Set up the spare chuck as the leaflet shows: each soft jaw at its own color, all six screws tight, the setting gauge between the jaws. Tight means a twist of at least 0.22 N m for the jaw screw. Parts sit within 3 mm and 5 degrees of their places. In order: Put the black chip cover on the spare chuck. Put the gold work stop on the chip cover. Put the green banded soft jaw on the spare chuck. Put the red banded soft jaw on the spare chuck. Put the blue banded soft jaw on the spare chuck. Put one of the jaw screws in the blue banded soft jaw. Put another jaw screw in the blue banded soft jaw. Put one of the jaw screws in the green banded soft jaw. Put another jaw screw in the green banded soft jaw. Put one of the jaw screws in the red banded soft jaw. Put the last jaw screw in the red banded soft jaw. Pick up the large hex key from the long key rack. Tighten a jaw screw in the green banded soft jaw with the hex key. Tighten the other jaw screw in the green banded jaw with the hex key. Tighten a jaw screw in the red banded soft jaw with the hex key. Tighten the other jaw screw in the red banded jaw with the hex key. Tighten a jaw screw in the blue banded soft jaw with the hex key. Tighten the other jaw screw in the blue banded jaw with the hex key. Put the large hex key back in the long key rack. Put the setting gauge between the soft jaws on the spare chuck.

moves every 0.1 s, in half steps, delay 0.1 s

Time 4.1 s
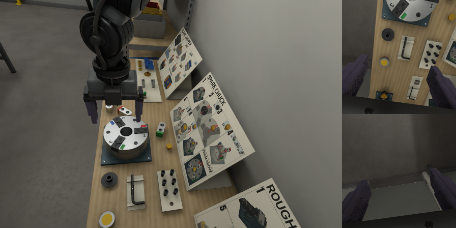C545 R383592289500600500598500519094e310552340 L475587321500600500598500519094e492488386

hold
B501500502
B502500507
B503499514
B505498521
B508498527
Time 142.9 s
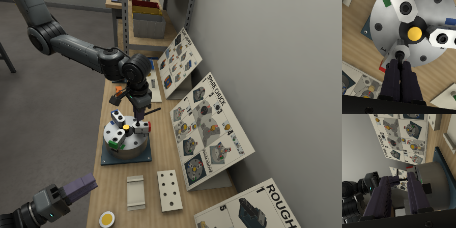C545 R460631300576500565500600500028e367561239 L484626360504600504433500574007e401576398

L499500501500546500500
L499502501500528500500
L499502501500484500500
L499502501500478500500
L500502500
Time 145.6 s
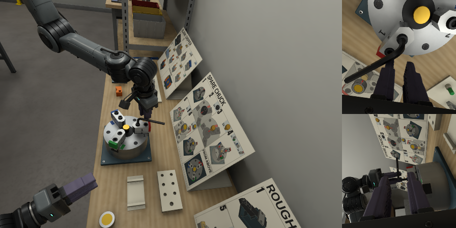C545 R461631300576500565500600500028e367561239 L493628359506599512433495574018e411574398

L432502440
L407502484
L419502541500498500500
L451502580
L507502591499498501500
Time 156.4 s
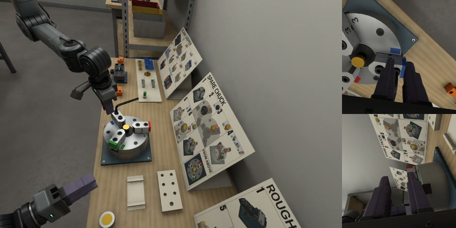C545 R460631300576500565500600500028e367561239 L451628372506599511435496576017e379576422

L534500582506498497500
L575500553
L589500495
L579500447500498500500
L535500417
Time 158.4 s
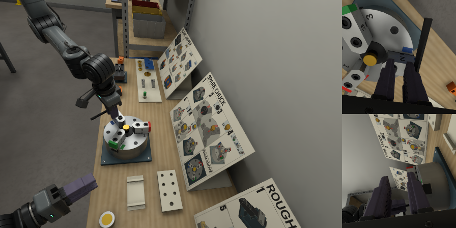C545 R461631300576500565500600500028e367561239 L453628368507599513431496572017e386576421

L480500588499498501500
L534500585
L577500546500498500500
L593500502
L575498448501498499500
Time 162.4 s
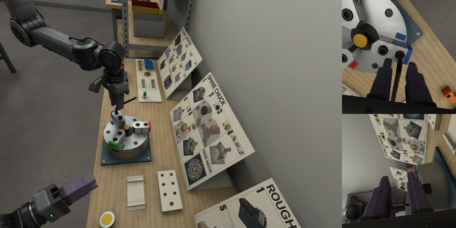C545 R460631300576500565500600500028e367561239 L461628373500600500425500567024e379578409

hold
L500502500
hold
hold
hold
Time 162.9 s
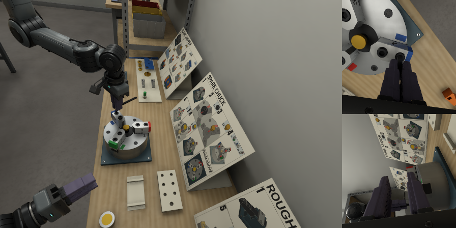C545 R461631300576500565500600500028e367561239 L461629373500600500426500567007e379578408

hold
L500500500500516497500
L500500497502530496500
L500500497503534497500
L500500497501534499500
L500500497500534497500
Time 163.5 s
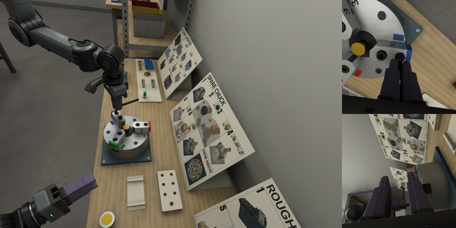C545 R461631300576500565500600500028e367561239 L461629373503600501446500584007e378578409

L500500497500536497500
L500500497501536499500
L500500497503534497500
L500500497503524497500
hold
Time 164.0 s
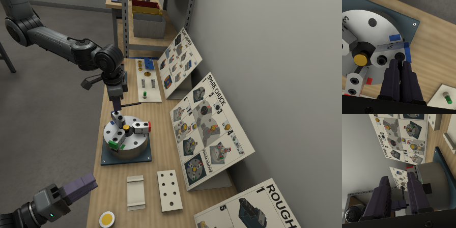C545 R460631300576500565500600500028e367561239 L461629373505600501468501595008e376578409

hold
L499500499501484501500
L500500500501468501500
L500494500500476500500
L500486500
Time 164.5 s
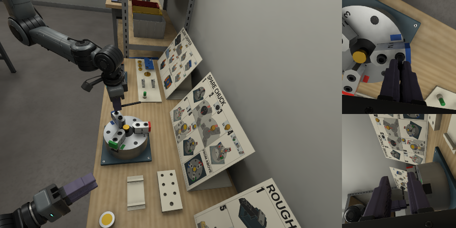C545 R461631300576500565500600500028e367561239 L461628373504600502454500589007e378578411

L501480499500494500500
L506478495500488500500
L519478488500476500500
L529482484500468500500
L531490483500474500500
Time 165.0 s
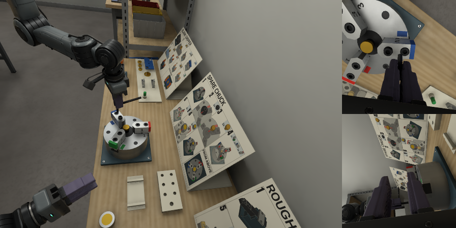C545 R461631300576500565500600500028e367561239 L466622370504600503438500578007e384578411

L523498487500484500500
L512500492
hold
hold
L493508495
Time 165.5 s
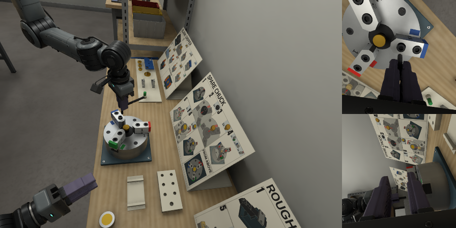C545 R461631300576500565500600500028e367561239 L468622368504600503434500575007e388578410

L488516489
L489516491
L497512497
L500510500
L500508500
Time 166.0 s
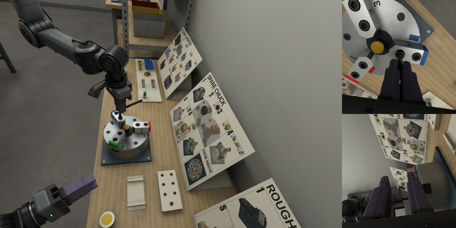C545 R461631300576500565500600500028e367561239 L466626367504600503434500576007e386578409

L500506500
hold
hold
L500504500
L500506500500500500511
hold
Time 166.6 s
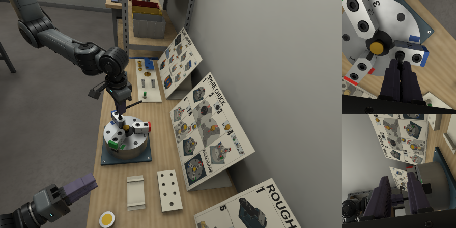C545 R461631300576500565500600500028e367561239 L466627367504600503434500576007e386578409

L500500500
hold
hold
hold
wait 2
L466500469506500497500
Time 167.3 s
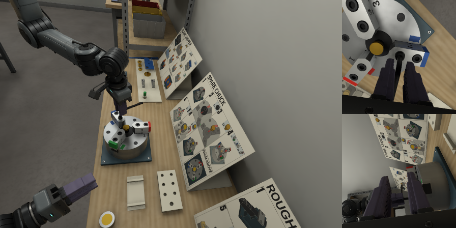C545 R461631300576500565500600500028e367561239 L466627367504600503434500576018e386578409

L436504450511498498500
L446506509511498498500
L481502574509498495500
L533500584
L574500555
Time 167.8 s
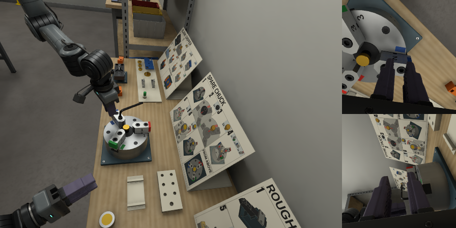C545 R460631301576500565500600500028e367561239 L457628372507599512433496574018e384576421

L591500496500498500500
L580500449
L538498417
L483498407500498500500
L432502440
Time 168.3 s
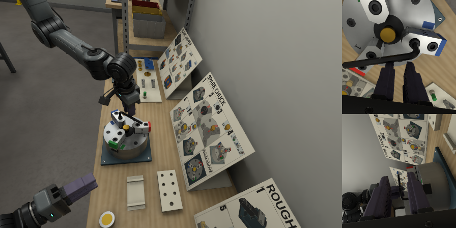C545 R461631300576500565500600500028e367561239 L473628363507599512432495574019e398577409

L407502484
L417502540500498500500
L451500580
L507500588
L556500574500498500500
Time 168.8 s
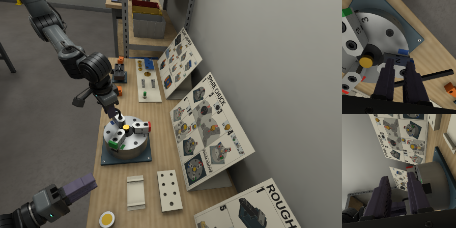C545 R460631300576500565500600500028e367561239 L456628369507599513431496573018e386576422

L586500527
L590500475500498500500
L559500428
L510500407
L453500424501498499500
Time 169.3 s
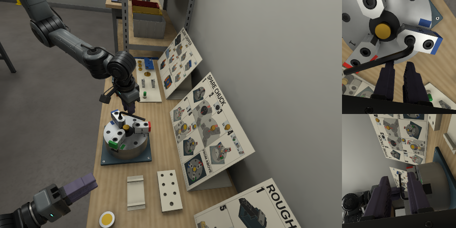C545 R461631300576500565500600500028e367561239 L474628365507599512430496572018e398577409

L416500458
L410502514
L429502562497498500500
L480502588
L533500587
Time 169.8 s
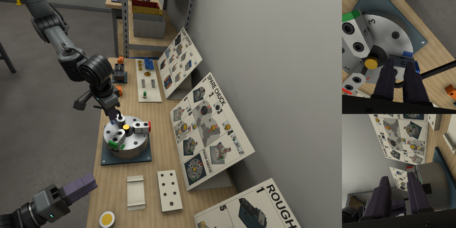C545 R460631300576500565500600500028e367561239 L455629366507599512429497570018e386576422

L576500548501498501500
L593500502
L578498449
L538500414500498497500
L479500414
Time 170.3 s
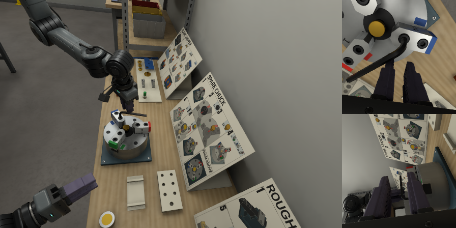C545 R461631300576500565500600500028e367561239 L474629365507599512428496569018e398577410

L432500437500498500500
L410502487
L415502537
L452502578500498500500
L504502594
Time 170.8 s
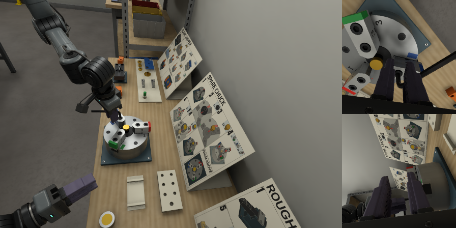C545 R460631300576500565500600500028e367561239 L456629363507599512427497569018e389576421

L557500569500498500500
L589500530
L588500472500498500500
L563498429
L509498411
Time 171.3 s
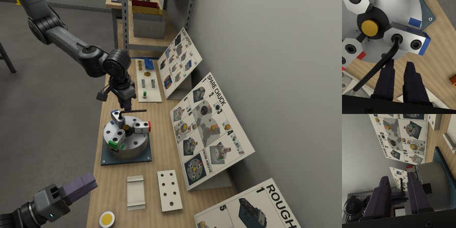C545 R461631300576500565500600500028e367561239 L474629368507599512426497567018e397577411

L456500419500498500500
L418502461
L407500511499498499500
L433502563
L476502589499498501500
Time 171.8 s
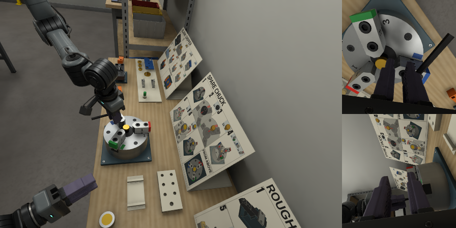C545 R461631300576500565500600500028e367561239 L457629361507599512425497566018e391576420

L536500581496498501500
L571500557493498504500
L552500531
hold
L501502501
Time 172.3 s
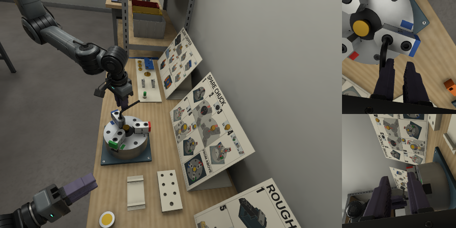C545 R461631300576500565500600500028e367561239 L466629377505600508424498565018e386577415

hold
L503498500
L497484503
L493466504500500500506
L498470483494500503500
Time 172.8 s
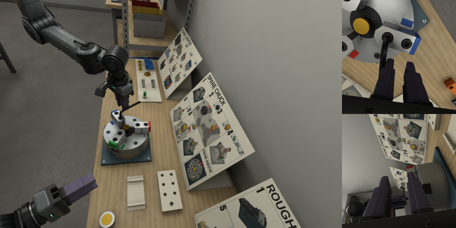C545 R460631300576500565500600500028e367561239 L465627377505599509424498565018e387577418

L505486455490500507500
L504502448488500508500
L503512462490500507500
L498520480
L499524493499500501476
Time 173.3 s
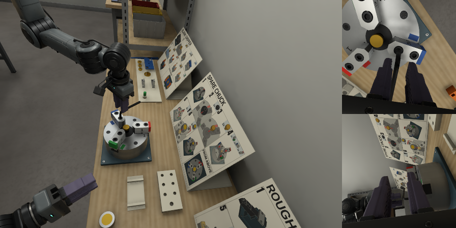C545 R461631300576500565500600500028e367561239 L466626368500600500424500565024e387578407

L500518500
L500508500
hold
L500502500
hold
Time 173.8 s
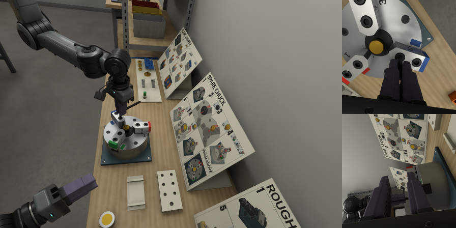C545 R461631300576500565500600500028e367561239 L466629367499600500424500565007e387578406

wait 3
L500500500500516497500
L500500497502530496500
L500500497502534496500
L500500497501534499500
L500500497501534499500
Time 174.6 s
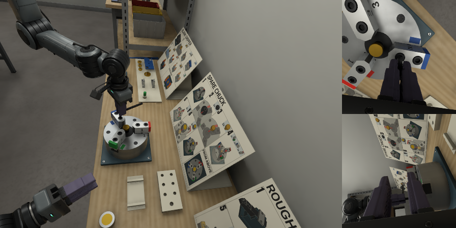C545 R461631300576500565500600500028e367561239 L466629367502600501440501580007e385578407

L500500497500536497500
L500500497500536497500
L500500497503534497500
L500500497503522500500
hold
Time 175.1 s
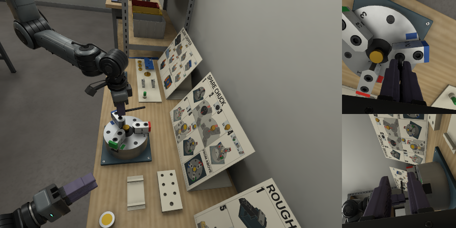C545 R460631300576500565500600500028e367561239 L466629367505600501466500594008e384578407

hold
R500500500 L500500500500486500500
R499500501 L500500500500470500500
R497500506 L500494500500476500500
R495500510 L500486497
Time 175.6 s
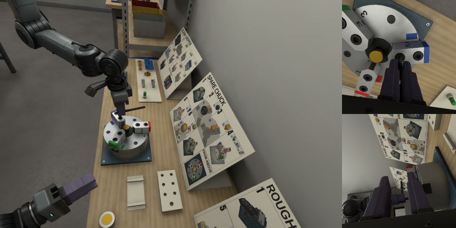C545 R460631301576500565500600500028e367561240 L466629367504600502454500589007e385578408

R495500513 L495478486500502500500
R494500514 L492474467500514500500
R494500514 L483478443500538500500
R494500514 L478482422499564501500
R494500514 L477490418500580503500
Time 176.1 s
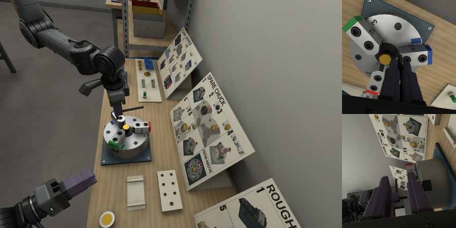C545 R459631305576500565500600500028e366562241 L462622355505600501480500598007e388578407

R494500514 L480498421500586503500
R492500515 L480506424499588501500
R494500514 L478514425499588499500
R494500511 L478526425499582499500
R495500510 L481538431499570499500
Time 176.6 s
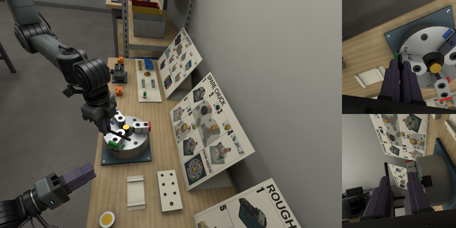C545 R457631308576500565500600500028e365562243 L457624335504600498553500585007e389578396

R497500506 L487544453499546499500
R498500504 L494542478499522499500
L497524494
L499506499499500501500
R500500500
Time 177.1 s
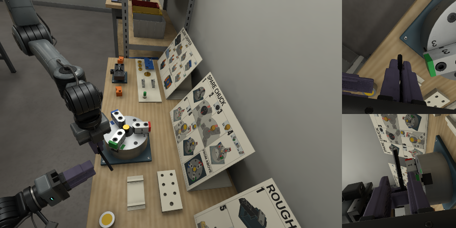C545 R456631310576500565500600500028e365562243 L455634326504600496576500565007e390578393

hold
R503500503
R512500511
R524502521
R531500528
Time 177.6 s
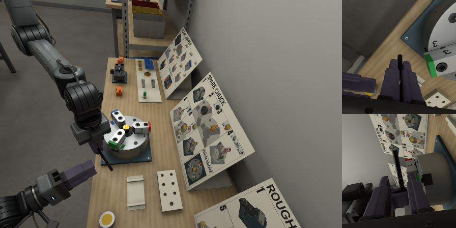C545 R459631312576500565500600500028e367564244 L454634326503600496576500565007e389578393

R531500528
R524500521
R515500511499500501472
R507500505
R503500503
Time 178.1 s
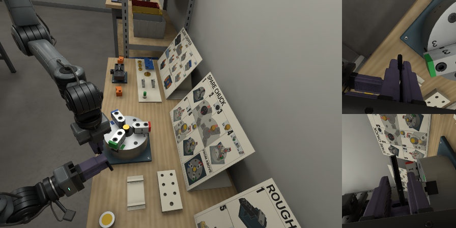C545 R465631317576500565500600500028e370566247 L455633327503600496576500565007e389578393

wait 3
R500500500
hold
hold
L500500500500500500523
hold
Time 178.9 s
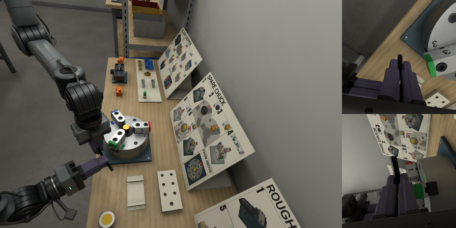C545 R465631317576500565500600500008e370566247 L455634326503600496576500565007e389578393

hold
hold
hold
hold
L500490500
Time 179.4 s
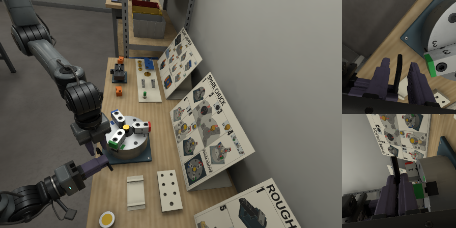C545 R465631317576501565500600499008e370566247 L455634326503600496576500565030e389578393

L500472500
L498466510
L496474531500498500500
R508498500508500509500 L491486559500494500500
R523494498520500528500 L487496584501490501500
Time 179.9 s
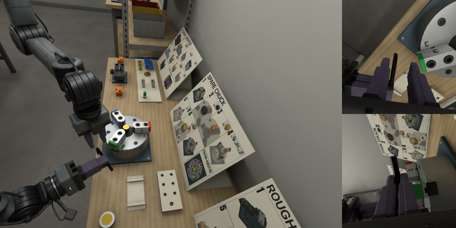C545 R466631317576502565494600504008e370566247 L453627336503600496573500568030e385578397

R534494496532504550500 L485502597501486501500
R537498496540508571500 L484504601501484501500
R536504498543514583500 L482506602501482501500
R533510495541520587500 L484508601501480501500
R527514494540526586500e490508533 L487510601503478503500
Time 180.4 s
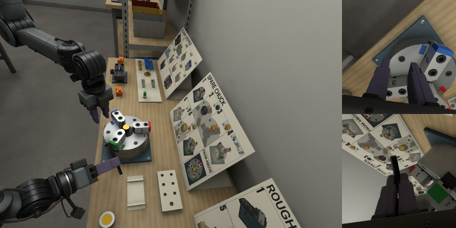C545 R475631316573528562440569539008e367566251 L449628361502600497562501578030e368577406

R524514494537532585500 L487510601503476503500
R522516494536540584500 L484508601503478500500
R519520494531546582500 L484508601503478500500
R517522495527552581500 L484510601501478501500
R517522492523558576500 L487510601501480501500
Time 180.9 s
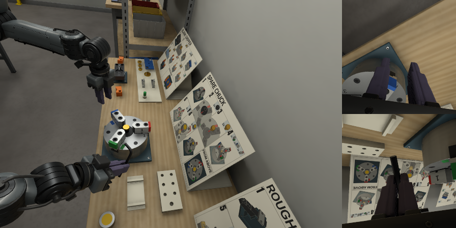C545 R481636315559564550438495579008e369571263 L445631390501600498544501590030e354573402

R515524492519564572500e530520578 L487510598503482500500
R512526492518568570500e535518590 L487510598503484500500
R510526493514572566500 L487510587501488501500
R509526492507578561500 L491508565501492501500
R507528493501582558500 L495504539503494500500
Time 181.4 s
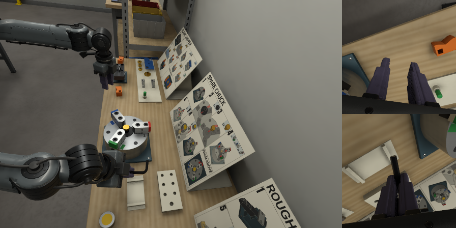C545 R484643312535589529516464592008e378575286 L441633415500600499532501595030e354572391

R506530495497584554500 L498502515
R505532493493586549500
R502534490488588543500
R502538490486586535500
R503546492486582526500
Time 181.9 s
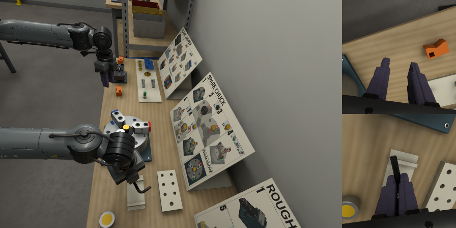C545 R486653310507600506589491546008e397578287 L441633417500600500530500595030e353572392

R503548494489562518500e553500508
R503542500495530507500e529498511
R500534497e511498512
R499522501e502500509 L500500500
R500512500499498499518e501500504
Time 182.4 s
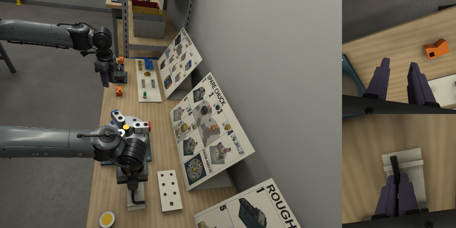C545 R486663310500600500598500518008e405577290 L441633417500600500530500595030e353573392

R501506499e501500501
R500506500500500500500
hold
hold
hold
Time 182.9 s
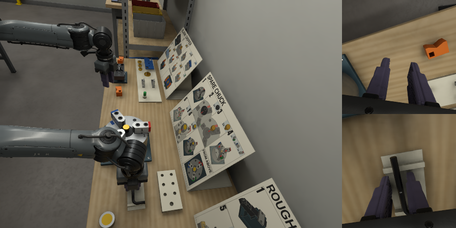C545 R486664310500600500598500518026e405577291 L441633417500600500530500595030e354573392

hold
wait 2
R499484499
R497468494500498500540
R490466480500486500500
R481472464500472500500
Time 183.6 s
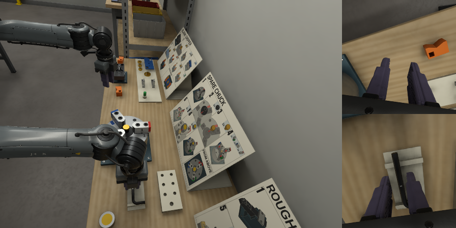C545 R485659308500600500597500523026e402578287 L441633417500600500530500595030e354573391

R473480452500452500500
R470484446500438500500
R472486445500432500500
R473488446500430500500
R470490446500430500500
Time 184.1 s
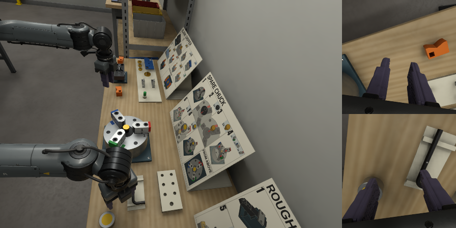C545 R477654293500600500569500573066e390578278 L441633417500600500530500595030e354573391

R469492445500434500500
R471494450499450501500
R479496462499466501500
R490498480501482501500
R497500494
